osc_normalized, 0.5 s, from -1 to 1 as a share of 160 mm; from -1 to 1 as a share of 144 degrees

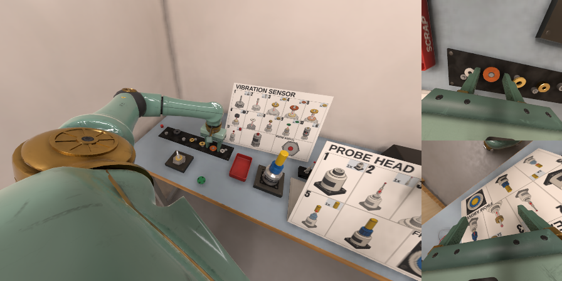R 548 -226 250, 0 0 -100, -5 100 0, 110. L 439 407 24, 0 0 -100, -39 92 0, 50. Base. Head 48 45. Camera 110 60 547, 47 53 -71, 74 -67 0

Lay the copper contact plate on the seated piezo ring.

[0.000, 0.000, 0.000, 0.000, 0.000, 0.000, -1.00, -0.006, -0.009, -0.010, 0.000, 0.000, 0.000, 0.23, 0.000, 0.000, 0.000, 0.000, 0.000]
